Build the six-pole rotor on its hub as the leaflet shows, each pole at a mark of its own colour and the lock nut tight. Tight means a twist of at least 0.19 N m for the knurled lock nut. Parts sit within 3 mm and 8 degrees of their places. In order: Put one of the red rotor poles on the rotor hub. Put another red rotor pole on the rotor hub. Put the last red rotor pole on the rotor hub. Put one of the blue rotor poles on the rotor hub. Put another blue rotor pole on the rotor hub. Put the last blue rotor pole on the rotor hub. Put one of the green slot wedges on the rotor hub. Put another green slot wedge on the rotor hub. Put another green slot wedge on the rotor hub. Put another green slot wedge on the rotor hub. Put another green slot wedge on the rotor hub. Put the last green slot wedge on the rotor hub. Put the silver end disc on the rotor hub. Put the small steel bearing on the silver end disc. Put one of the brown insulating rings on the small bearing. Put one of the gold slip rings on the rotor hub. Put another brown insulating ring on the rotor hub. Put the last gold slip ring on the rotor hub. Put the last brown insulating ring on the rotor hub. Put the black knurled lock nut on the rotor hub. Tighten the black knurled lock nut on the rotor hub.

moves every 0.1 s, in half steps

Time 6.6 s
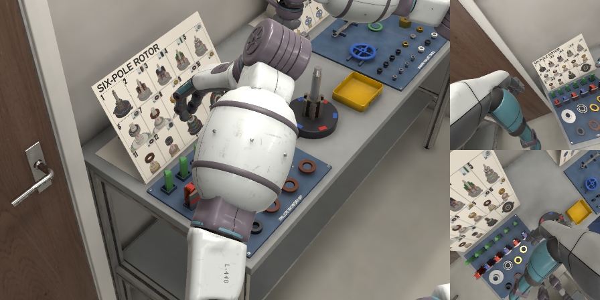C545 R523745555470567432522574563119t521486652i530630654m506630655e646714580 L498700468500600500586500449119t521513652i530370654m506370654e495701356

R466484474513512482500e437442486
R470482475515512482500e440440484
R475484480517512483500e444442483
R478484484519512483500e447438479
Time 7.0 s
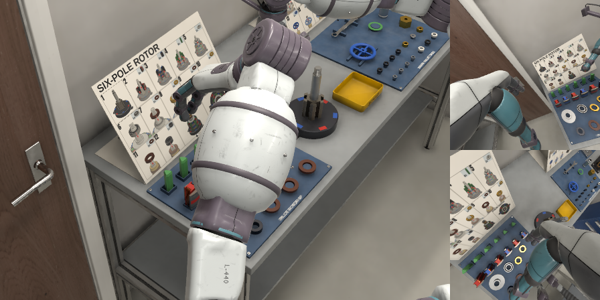C545 R518743550474577441536564568119t521486652i530630654m506630655e634703576 L498701467500600500586500449119t521513652i530370654m506370654e495701356

R480478489521512485500e455436478
R484482487523512485500e457438477
R489492490523512485500e455446476
R487478492524510488500e460434471
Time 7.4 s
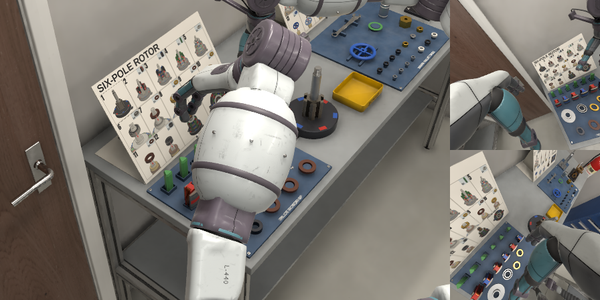C545 R514740549477587455548550572119t521486652i530630654m506630655e625690572 L498700467500600500586500449119t521514652i530370654m506370654e495700356

R493486495524510488500e466438472
R497492495526508488500e468446472
R498490500526508490500e474448473
R500494500526508490500e474448471
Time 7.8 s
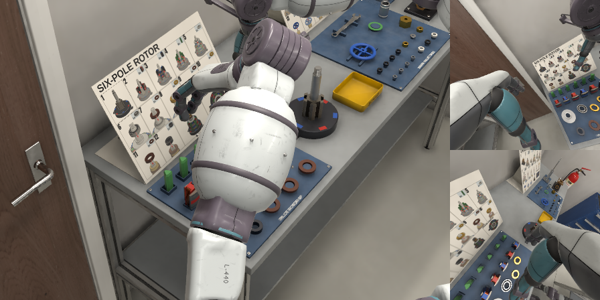C545 R514738549482594472556533576119t521486652i530630654m506630655e619679566 L498700467500600500586500449119t521513652i530370654m506370654e495700356

R504496503524508492500e476456474
R506494503524506492500e478458474
R507496505522506491500e482460475
R505494505521504493500e484460475
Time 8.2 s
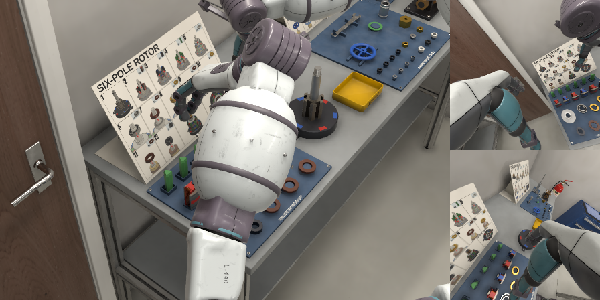C545 R515737550486598489561518578119t521486652i530630654m506630655e615670561 L498700468500600500586500449119t521513652i530370654m506370654e495700356

R505496507519504495500e489468480
R505494507517504497500e487470480
R507496507515504496500
R507496507513502496500e490478484
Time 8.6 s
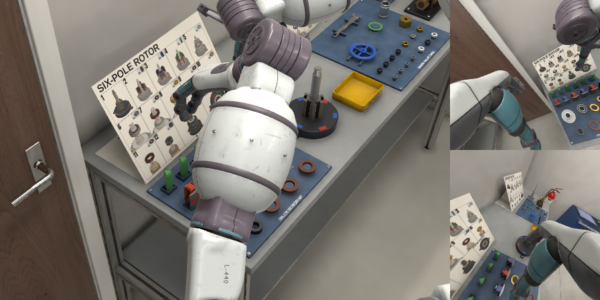C545 R516736552489599501563507577119t521486652i530630654m506630655e613664557 L498700467500600500586500449119t521513652i530370654m506370654e495701356

R505496507511502498500e492482487
R503496505509502497500
R504498503
hold
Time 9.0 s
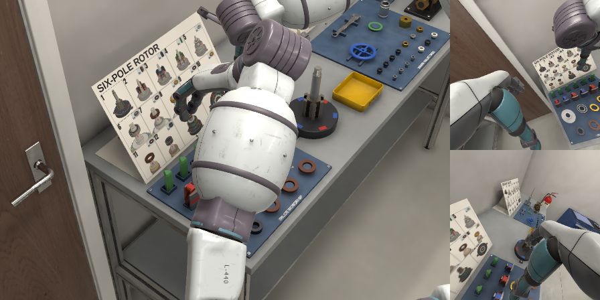C545 R517735553490599507564501577119t521486652i530630654m506630655e612662555 L498700467500600500586500449119t521514652i530370654m506370654e495701356

R500500502502500500500
hold
hold
hold
Rm500499500
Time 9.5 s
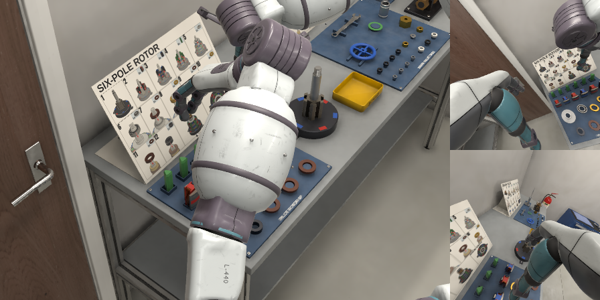C545 R517735553490599508564500577119t521486652i530630654m506630655e612662555 L498700467500600500586500449119t521513652i530370654m506370654e495701356

Ri497500500m500482500
Ri494500500m500450485
Ri493500499m502434457
Ri495500499m503449443
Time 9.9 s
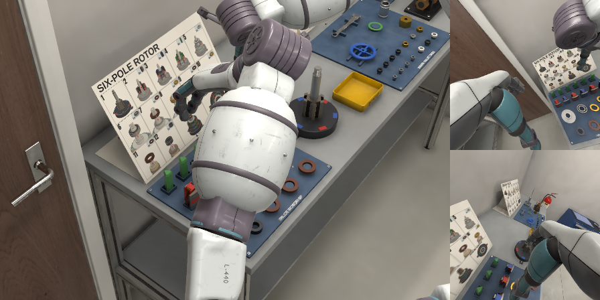C545 R517735553490599508564500577103t521486652i525629653m506591646e612662555 L498700468500600500586500449119t521514652i530370654m506370654e495701356

Rm503477458
hold
Rm500499494
hold
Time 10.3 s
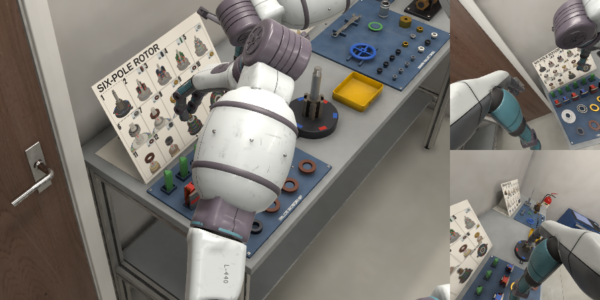C545 R517735553490599508564500577085t521486652i522629653m509554593e612662555 L498700468500600500586500449119t521513652i530370654m506370654e495701356

Rt500501500i500496501
R502516500t500504501i500496502 L497500491e503488480
R502538502t500505502i500489503 L496500477e509474459
R502556502i500495501 L490498452e516464426
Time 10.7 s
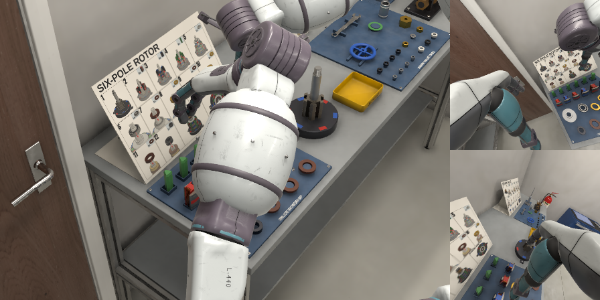C545 R517740554490599508564500577077t522490653i522621655m508554593e612663556 L497700465500600500586500449119t521514652i530370654m506370654e496698352

R500560500t500506500i500495500 L487498429e522472404
R500562498t500508500i500497499e487524504 L479500405e528490391
R501560496t499510500i499495500 L477498391
R498556498500500500500t499510500i499495500 L473498380
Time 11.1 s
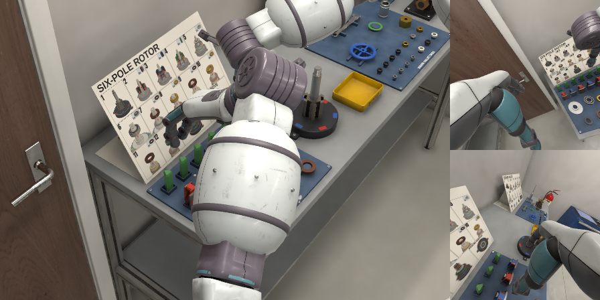C545 R517752554490599508564500577064t521501654i521616655m508554593e610668557 L494700446500600500586501449119t521514652i530370654m506370654e501695332

R500564498t500510500i500494500 L472504374
R498562502t500510500i500492500 L470504375
R498564500t500510500i500490500e486526502 L471502380
R500562500t500510500i500489500e486522500 L471500390
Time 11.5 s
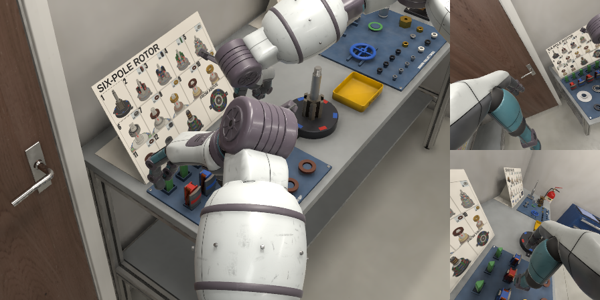C545 R517765554491599508564500577046t521513654i521605655m508554593e607674558 L488700421500600500586501449119t521514652i530370654m506370654e511701309

R501562496t500509500i500489500 L473498402
R503562496t500509500i500490500 L478500423
R500562500t500509500i500495500 L485500443
R500558502t500509500i500495500 L491500468
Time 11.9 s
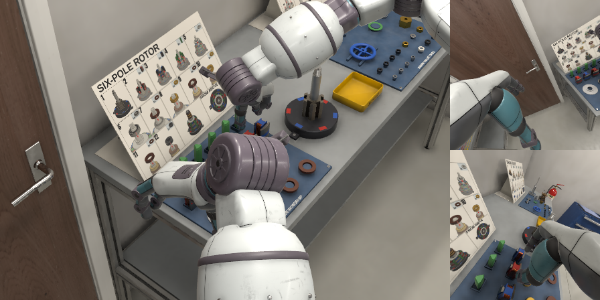C545 R517777553491599508564500577030t521524654i521594655m508554593e604680558 L485700407500600500586500449119t521514652i530370654m506370654e521703295

R498552502t500503500i500495500e488526500 L496500485
R498534500t500503500i500495500e492514499 L498500498
Rt501502500i501495500e496504497 Le505494497
Rt501505499i501495499
